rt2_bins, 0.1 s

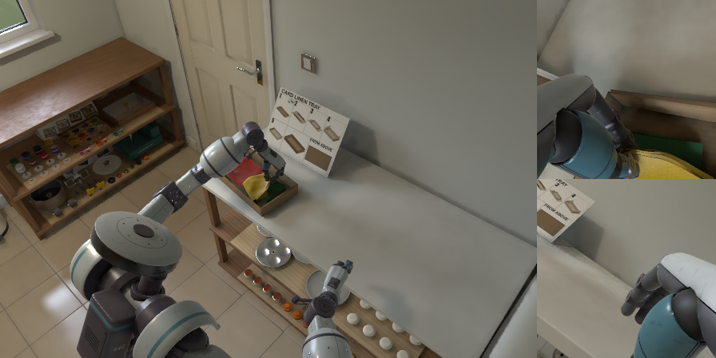R 689 -300 877, 53 13 -84, 81 20 55, 61, tips 22 17 153, 30 99 155, 6 99 155. L 884 262 882, -15 17 -97, -62 75 23, 0, tips 21 -47 155, 30 -67 156, 6 -66 156. Base. Camera -57 -802 2293, 47 53 -71, 71 -70 -6

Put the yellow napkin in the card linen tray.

0 128 128 128 128 128 128 124 128 128 128 128 128 128 128 128 128 129 126 123 128 128 128 255 128 128 128 128 128 128 128 128 128 128 128 128
